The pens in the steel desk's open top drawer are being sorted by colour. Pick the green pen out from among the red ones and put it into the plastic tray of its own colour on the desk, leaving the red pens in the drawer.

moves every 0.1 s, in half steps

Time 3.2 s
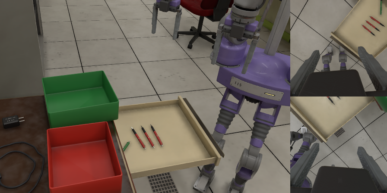C536 R528619513500600500412500547080e621538557 L571605433499600500412499548080e656550490

hold
R498502498
R497504495500500500496
R494508491
R493514484498500502491
R488520479496498501500
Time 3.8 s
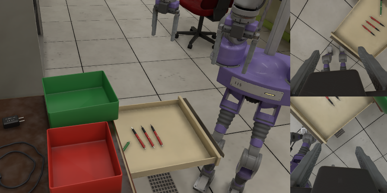C536 R528621512500600499412500547071e619538557 L571605433499600500412499548080e656550490

R485524474495498503494
R483530466495500503500
R484536460493500503492
R479540455493498503500
R475544452493498505491
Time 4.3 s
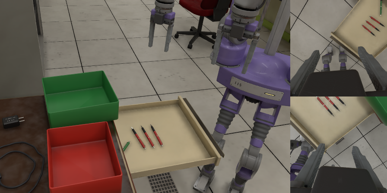C536 R523629503498600495412500547057e612538553 L571605433499600500412499548080e656550490

R474548448491498504500
R473552443491498504490
R474554439491498504500
R472558437491498504490
R470564437489498504500
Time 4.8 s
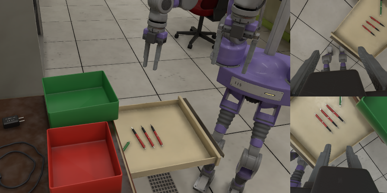C536 R516644486494599486410501545028e599540545 L571605433499600500412499548080e656550490

R467570440489498506500
R470572447489498506500
R472570449491496504500
R471570451491496504500
R474570450491498504500
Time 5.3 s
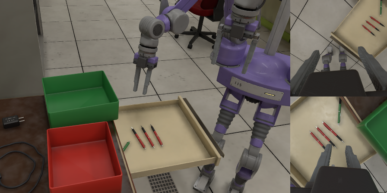C536 R508661473490597478409501542028e584547534 L571605433499600500412499548080e656550490

R479570455491498504500
R482570459491498504500
R481568463
R481566465
R484562468
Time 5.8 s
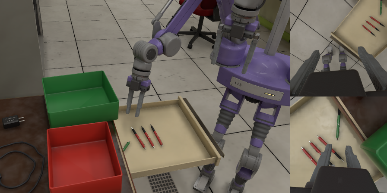C536 R502682461488595471409501541028e571558523 L571605433499600500412499548080e656550490

R490556471
R490550478
R491544482
R493538486
R496532489
